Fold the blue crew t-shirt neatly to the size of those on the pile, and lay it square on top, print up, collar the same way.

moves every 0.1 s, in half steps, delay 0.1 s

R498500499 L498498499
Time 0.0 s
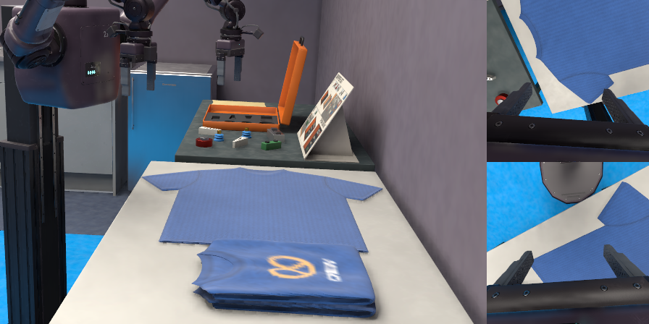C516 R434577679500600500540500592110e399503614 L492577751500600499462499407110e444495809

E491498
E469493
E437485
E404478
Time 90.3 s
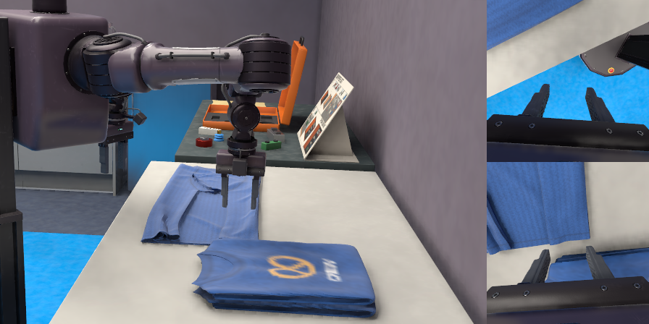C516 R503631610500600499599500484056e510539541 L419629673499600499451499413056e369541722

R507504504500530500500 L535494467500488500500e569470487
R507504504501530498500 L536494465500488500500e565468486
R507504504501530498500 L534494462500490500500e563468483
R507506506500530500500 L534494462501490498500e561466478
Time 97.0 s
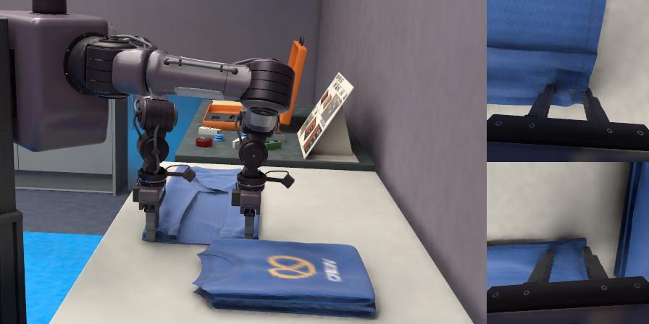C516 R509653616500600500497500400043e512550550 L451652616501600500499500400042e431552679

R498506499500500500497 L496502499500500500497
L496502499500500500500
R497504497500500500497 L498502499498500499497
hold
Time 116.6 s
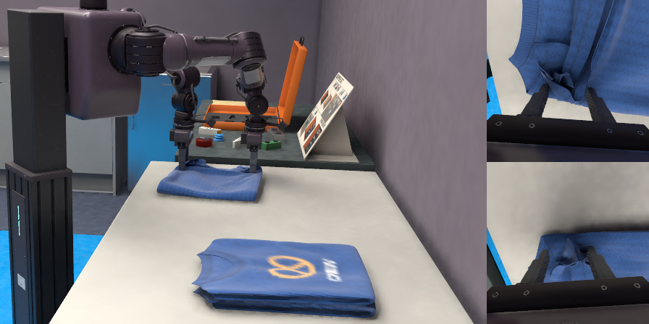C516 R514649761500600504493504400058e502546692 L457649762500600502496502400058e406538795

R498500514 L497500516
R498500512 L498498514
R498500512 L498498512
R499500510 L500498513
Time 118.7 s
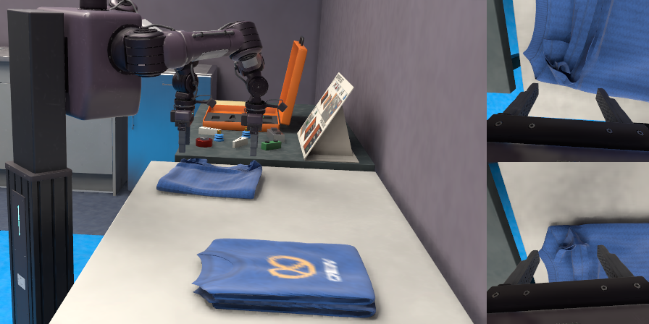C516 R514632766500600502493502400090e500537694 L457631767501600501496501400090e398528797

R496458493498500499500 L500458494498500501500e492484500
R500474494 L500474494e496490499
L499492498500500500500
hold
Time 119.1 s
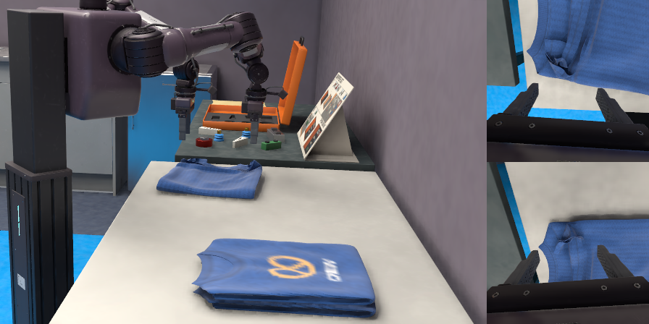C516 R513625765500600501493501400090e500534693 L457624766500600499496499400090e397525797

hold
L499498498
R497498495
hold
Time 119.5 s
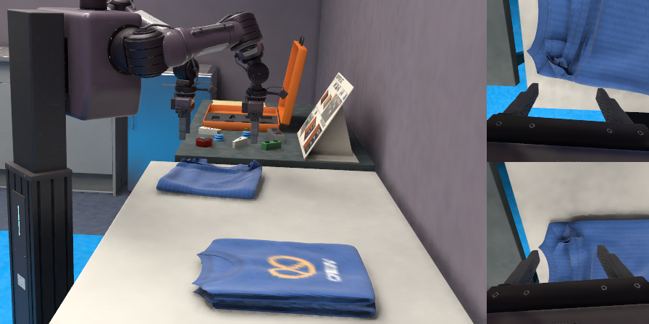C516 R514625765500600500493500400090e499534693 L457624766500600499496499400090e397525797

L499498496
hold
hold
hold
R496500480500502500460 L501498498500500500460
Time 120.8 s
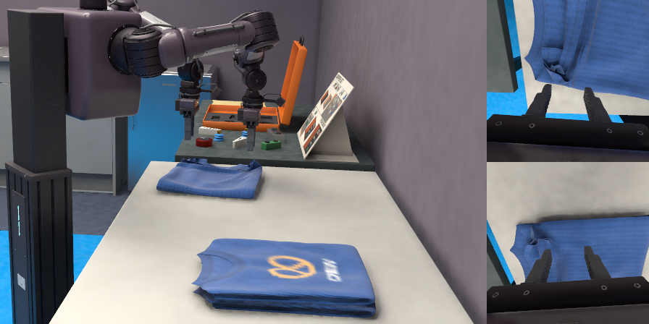C516 R510628745500600501490501401050e511532674 L461625764500600499494499400048e401526795

R476528413 L532514478500504500474
R476532413498504501500e515510442 L537518475502504501500
R476534420 L540522472502504501500
R479532439500502500500 L537524474500504500500
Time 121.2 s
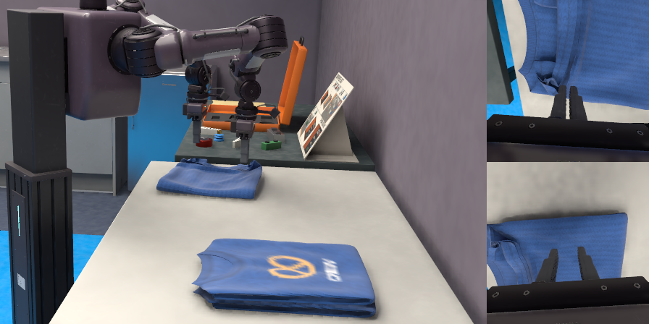C516 R505635724500600500487500401030e516535656 L470629759500600500491500400005e411529789

R482532457500502500500 L535522475
R483530472 L532522476501502498500e538514472
R485528479 L530522478
R489526482 L525522480
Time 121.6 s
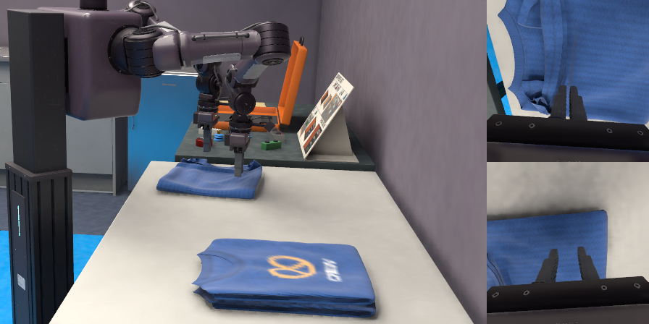C516 R501643715500600500486500401030e517538651 L478634754500600500489500401005e420533783

R491524487 L522522484
R493520494 L514522489
R499516498 L506520493
R498514499 L503516497
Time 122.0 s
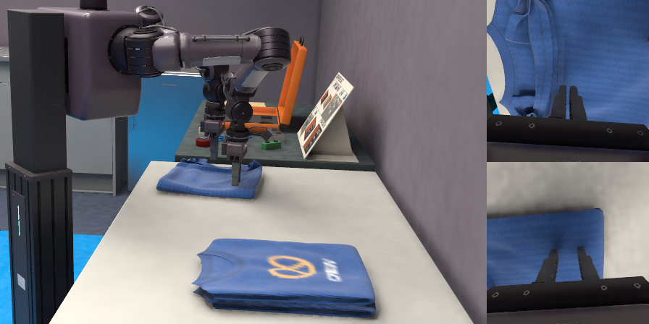C516 R500648713500600500486500401030e517541650 L482639750500600500489500401005e423536780

R496514501 L501516496
R496510501 L501514498
R498508499 L501512498
R498508499 L499512498
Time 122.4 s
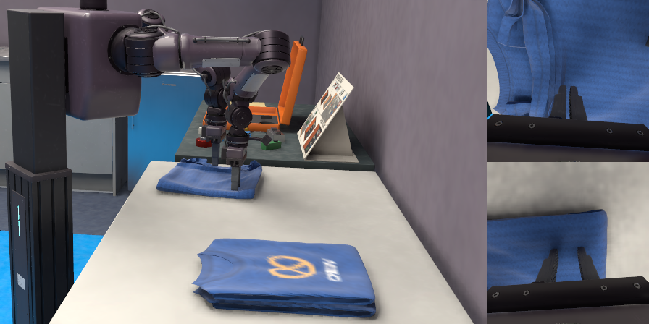C516 R500651713500600500487500401030e517542651 L483643750500600500489500401005e425538779

R498506499 L498510499
L498504499
hold
hold
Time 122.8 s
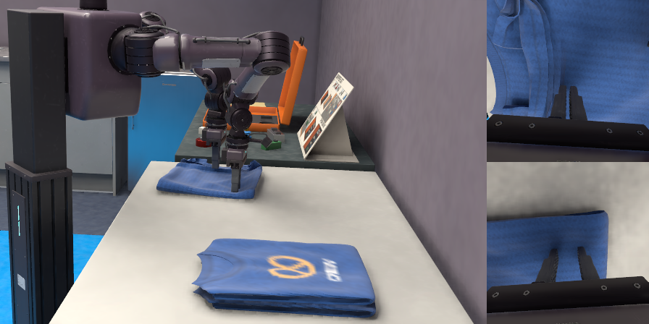C516 R500652713500600500486500401030e517543651 L484645749500600500489500401005e425540779

hold
hold
L498498501
L497498503
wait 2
L498500501
hold
L496500501
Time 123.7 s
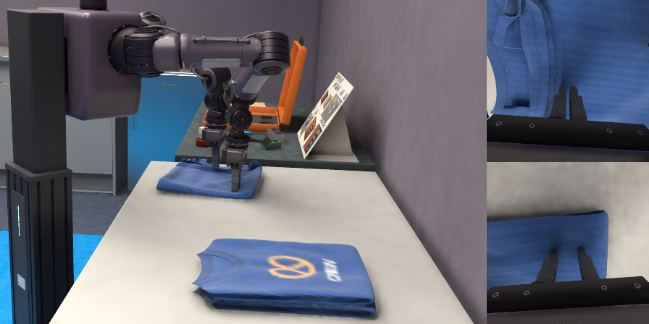C516 R500652713500600500486500401030e517543651 L483645750500600500489500401005e425540779

L496504501
L495510503
R498502499 L496512505
L496510505
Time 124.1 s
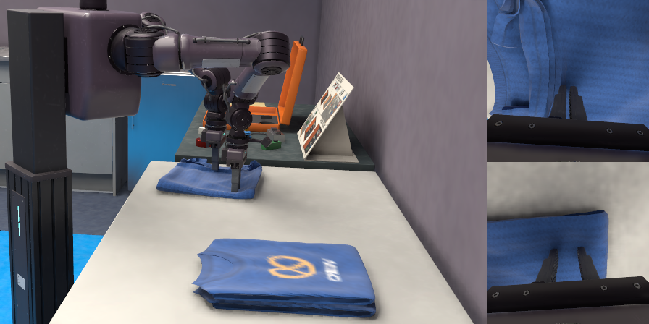C516 R500652713500600500486500401030e517543651 L483647751500600500489500401005e425541779

L498508508
L499506510
L499504510
L499500510
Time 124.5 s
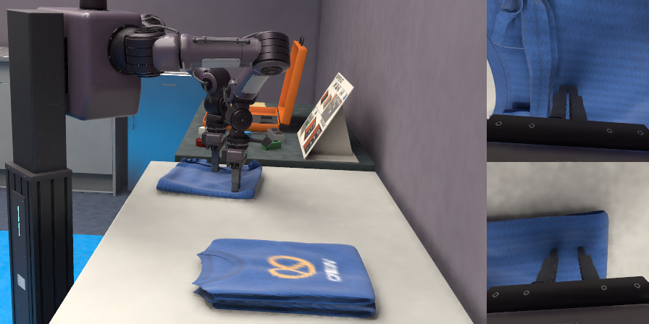C516 R500652713500600500486500401030e517543651 L483649752500600500489500401005e425542779

L500498513
L500498515e500496500
L499500516e500496500
L499500516
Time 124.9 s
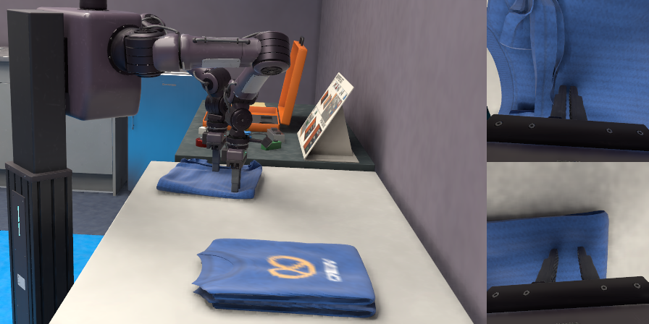C516 R500652713500600500486500401030e517543651 L484649755500600500489500401005e425541780

L499500516
L501500519
L498500520500500500497
L499498518
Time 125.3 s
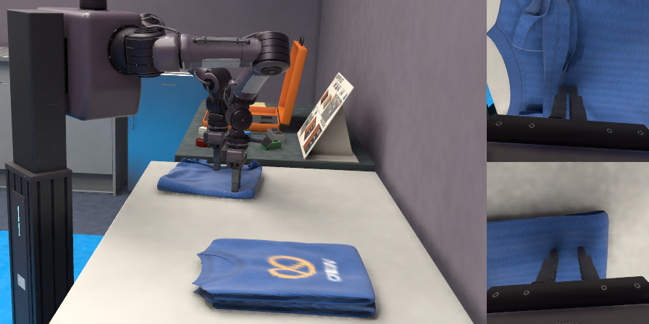C516 R500652713500600500486500401030e517543651 L484649759500600500489500401005e424541780

L501498519
L500500521500500500509
L498500520
L498500520
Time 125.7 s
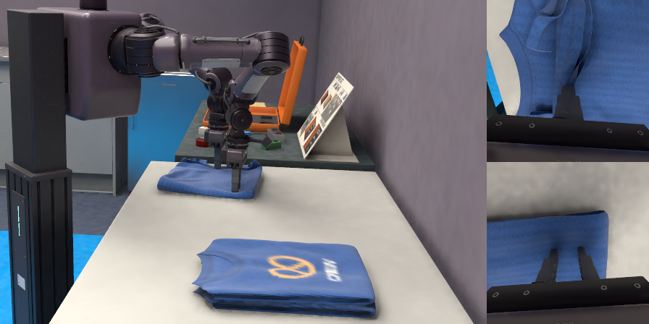C516 R500652713500600500486500401030e517543651 L485649763500600500489500401000e423541781

L500500521
L501500519
L501498519
L501498519
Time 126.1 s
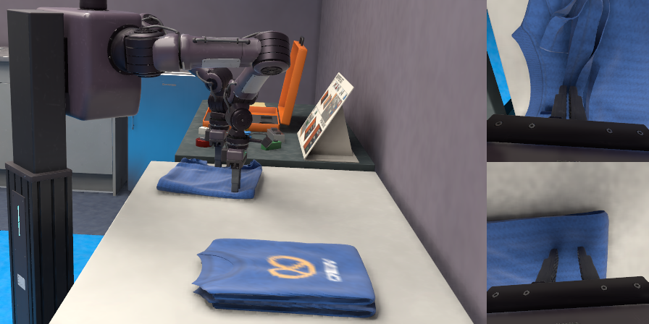C516 R500652713500600500486500401030e517543651 L485649768500600500489499401004e423542782

L501498519
L499500516
L499500516
L501500517
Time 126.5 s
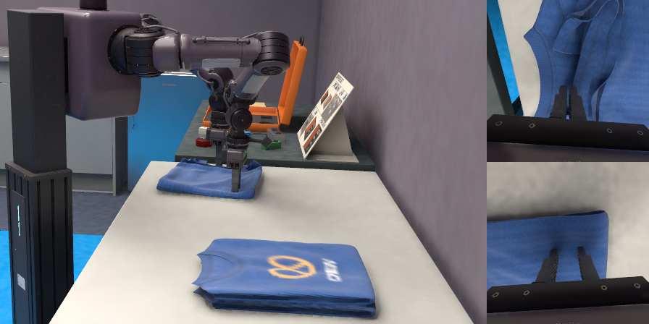C516 R500652713500600500486500401030e517543651 L486649772500600499489499401004e422542782

L501500517
L500500515
L498500514
L498498512
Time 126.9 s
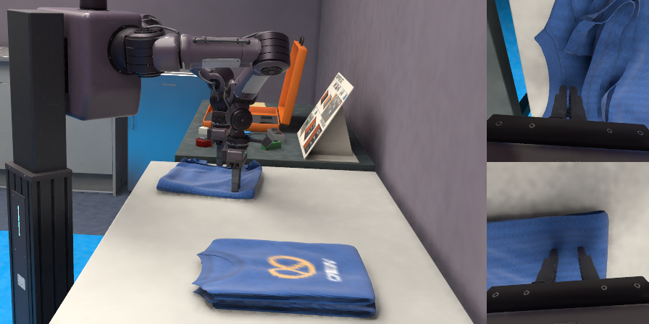C516 R500652713500600500486500401030e517543651 L486650776500600500489500401004e422542782

L499498510
L499498510
hold
hold
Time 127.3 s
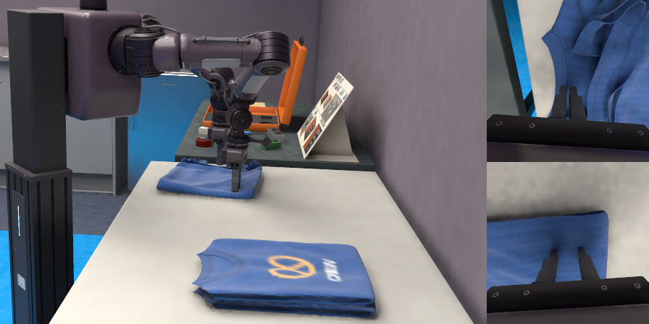C516 R500652713500600500486500401030e517543651 L487650778500600500489499401004e422543783

hold
hold
L498490499
L496480499e500484500
L494474498
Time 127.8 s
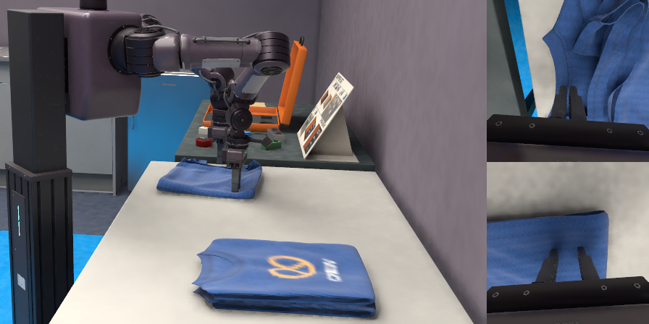C516 R500652713500600500486500401030e517543651 L487648778500600500489500401004e422542783

L492474498
L489474495
L486476492
L477476479
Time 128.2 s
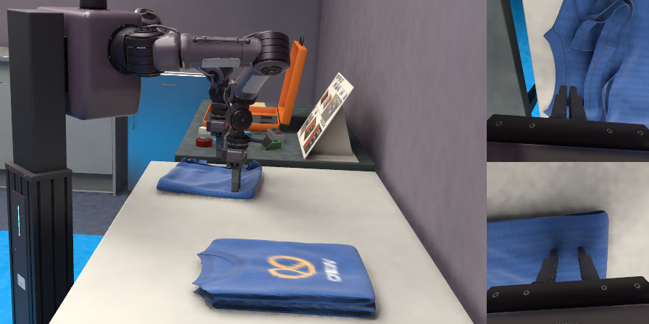C516 R500652713500600500486500401030e517543651 L485642777500600500489500401004e419537784

L467478465
L458480452
L451486446e482484511
L450496443
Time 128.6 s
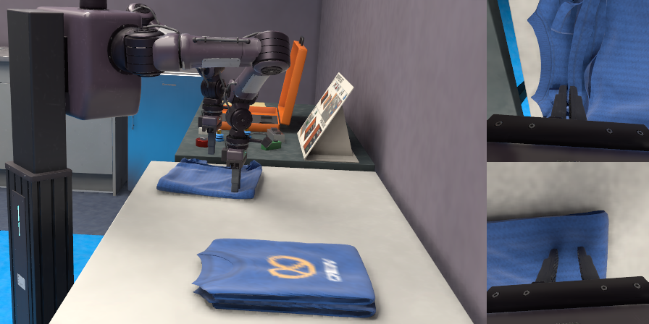C516 R500652713500600500486500401030e517543651 L478638768500600500489500401004e416534787

L451504446
L456510451
L461512461
L474514475
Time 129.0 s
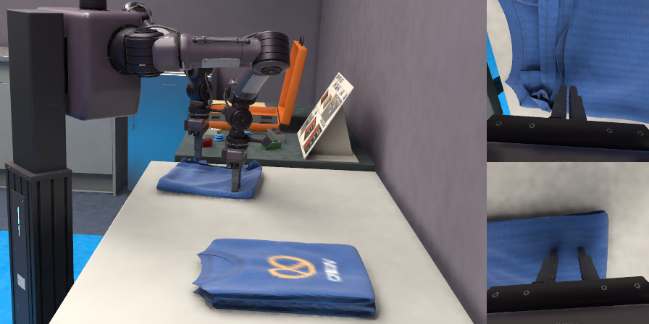C516 R500652713500600500486500401030e517543651 L468640757500600500489500401004e412533790

L483518489
L489520497
L492520500
L494522500e507508496
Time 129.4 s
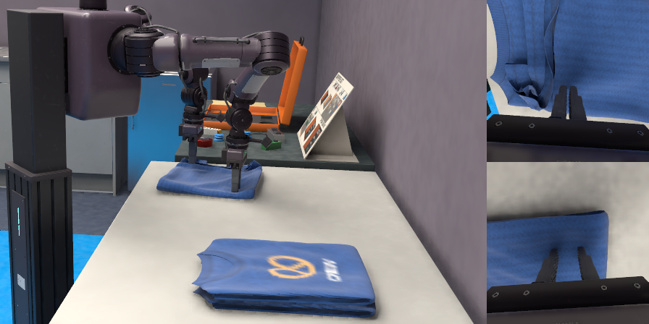C516 R500652713500600500486500401030e517543651 L464644755500600500489500401004e412537790

L496520501
L497512503
L498504506
L497500510
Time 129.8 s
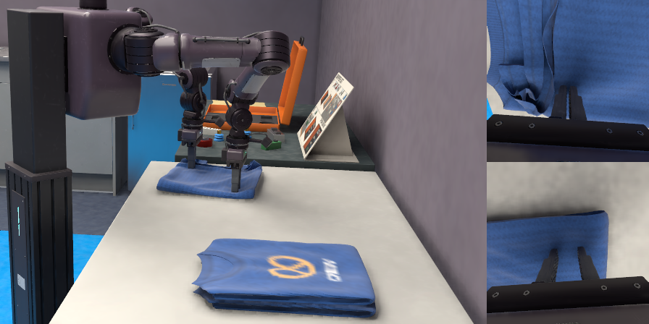C516 R500652713500600500486500401030e517543652 L464648755500600500489500401004e413537790

L497500511
L498500512
L498500514
L495502515
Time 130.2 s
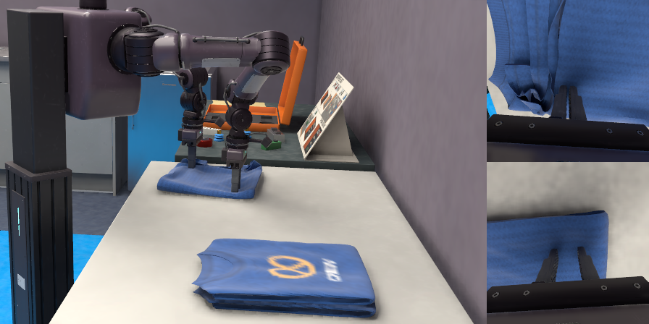C516 R500652713500600500486500401030e517543652 L464648758500600499489499401004e412538791

L497502518
L497500518
L496500520
L498500522
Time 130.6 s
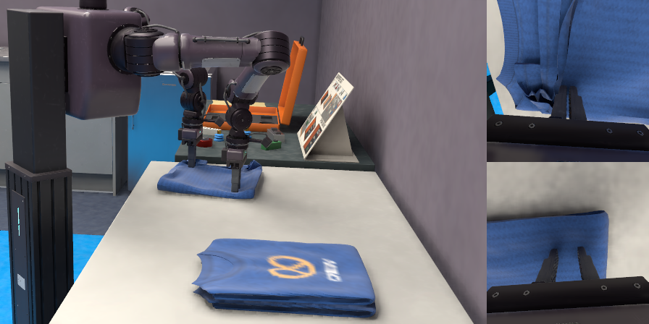C516 R500652713500600500486500401030e517543652 L464648762500600499489499401004e410538792

L497500524
L494500525
L494502525
L496500526
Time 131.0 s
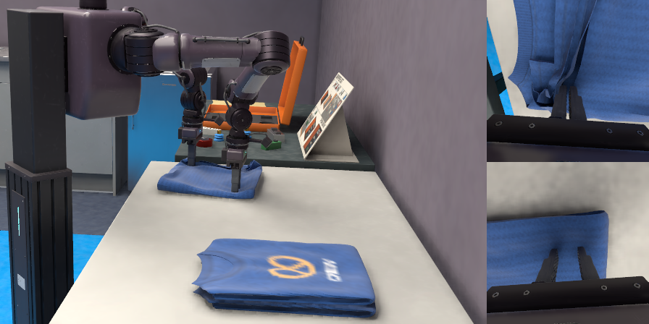C516 R500652713500600500486500401030e517543652 L463649768500600499489499401004e407537794

L497500524
L498500522
L496500522
L496498520
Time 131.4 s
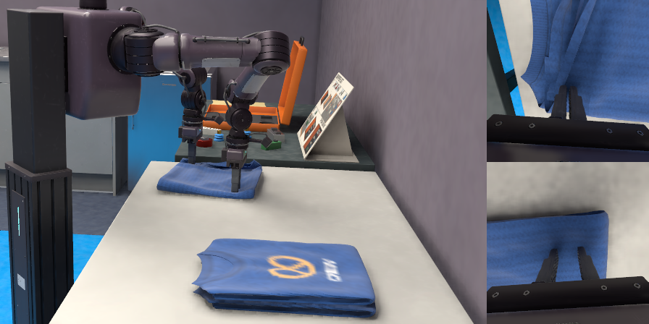C516 R500652713500600500486500401030e517543652 L463649773500600499489499401004e406537795

L499498518
L499500516
R498502499 L498500514
L498500514e500498500
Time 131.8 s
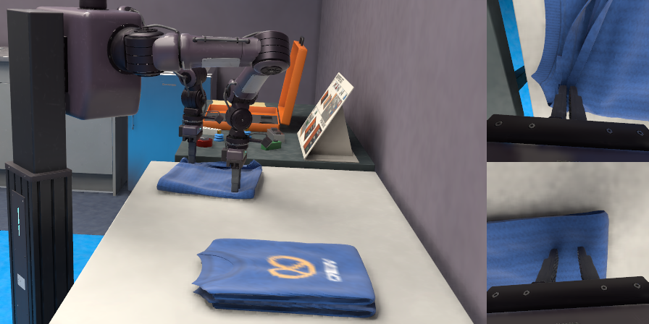C516 R500652713500600500486500401030e517543652 L463649777500600499489499401004e405537796

L498500514e500498500
L497500511e498498501
L497500510
L498498506
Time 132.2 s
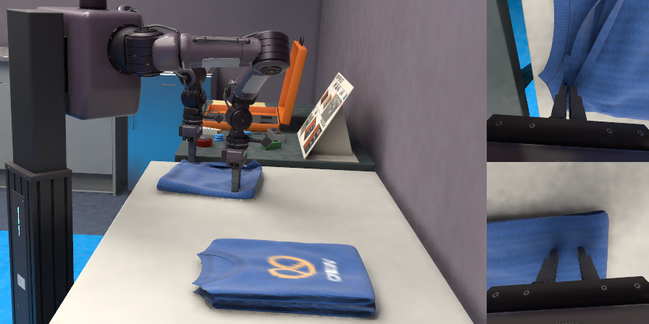C516 R500652713500600500486500401030e517543652 L463649780500600499489499401004e404537796

hold
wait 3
L498494499
L498488499499500498500
L500486500
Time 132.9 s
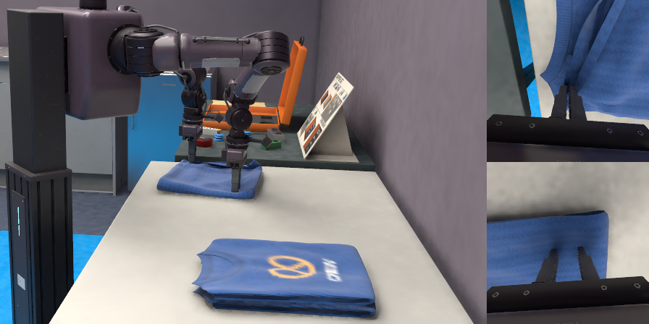C516 R500652713500600500486500401030e517543652 L463648780500600500489500401004e404536796

L502484501501500498500
L502484501501500498500
L502484501501500496500
L502482499
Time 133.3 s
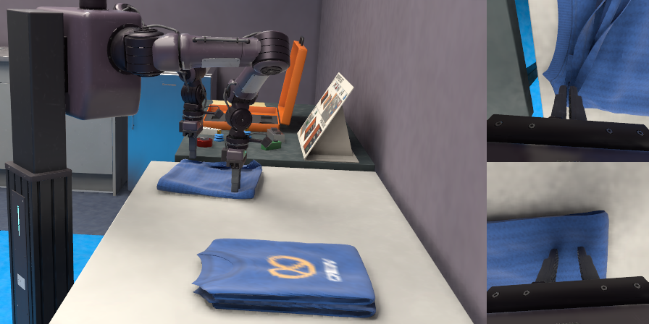C516 R500652713500600500486500401030e517543652 L463645780502600499489499401004e402535797

L507482498499500498500
L519480493498500493500
L532480484497500489500
L550480471495500488500e522498488
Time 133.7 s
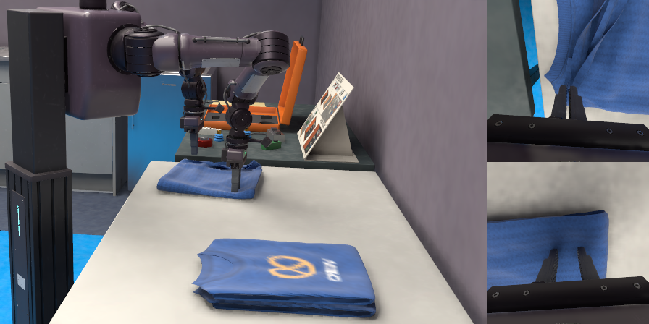C516 R500652713500600500486500401030e517543652 L467641779507600498489499401004e401533797

L568482460495500488500e540500479
L576484456495500488500
L574490453495500488500
L573494451498500487500
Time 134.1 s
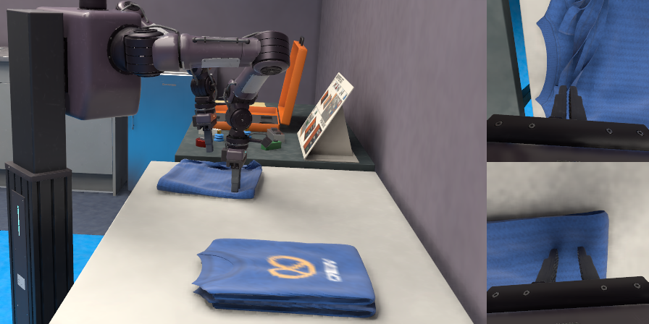C516 R500652713500600500486500401030e517543652 L480638772514599495488497401004e407533793

L572500446498502487500
L572504447497502489500e548518464
L567506449497500489500e547518462
L556508458497500489500e536522469
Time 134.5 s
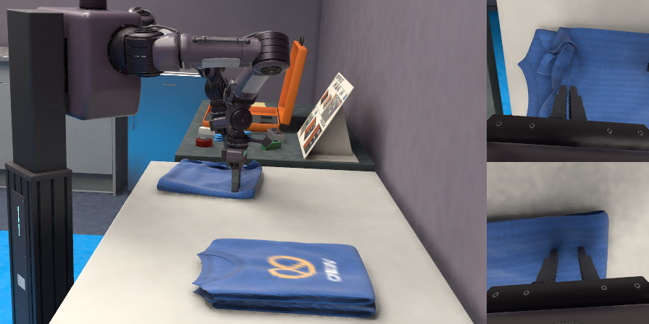C516 R500652713500600500486500401030e517543652 L497638761523597492487495401004e417537787

L540508470497500489500e523518480
L524510482e514518488
L513512491501500496500e512514489
L508514494
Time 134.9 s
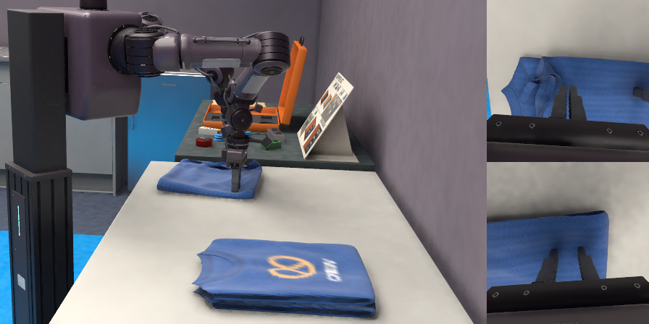C516 R500652713500600500486500401030e517543652 L507640753529595491487494401004e423542781

L506514495501500498500
L505514497
L502514499
L499514498
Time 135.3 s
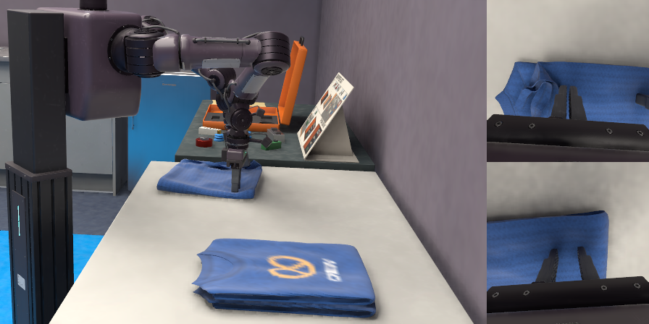C516 R500652713500600500486500401030e517543651 L509644752530595491487495401004e424543780

L498514499499500498500
L499510504501500498500
L499504510
L499500510
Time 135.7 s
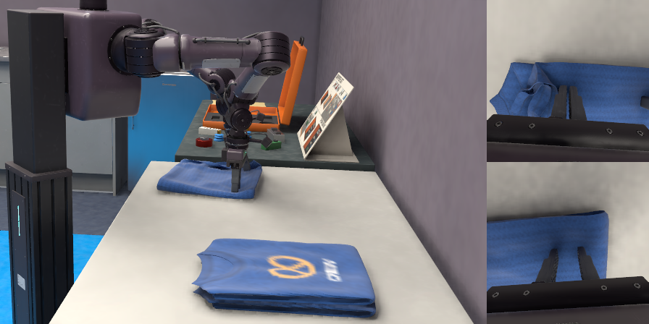C516 R500652713500600500486500401030e517543651 L509647752531595491487495401004e425546780

L499500510501500498500
L498502512502500499500
L498502514502500499500
L500500515502498499500
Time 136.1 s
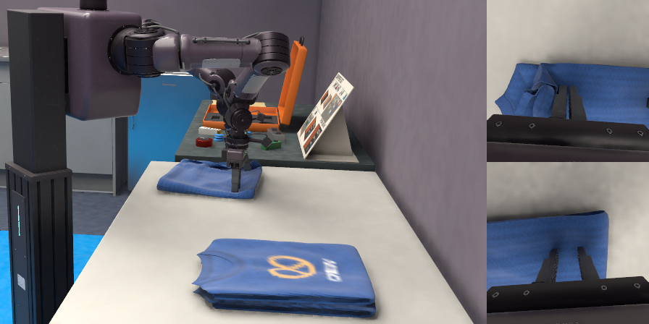C516 R500652713500600500486500401030e517543651 L510647755531595492487496401004e425546780

L501500517502498499500
L501500517502500499500
L499500516502500499500
L499500516502498499500
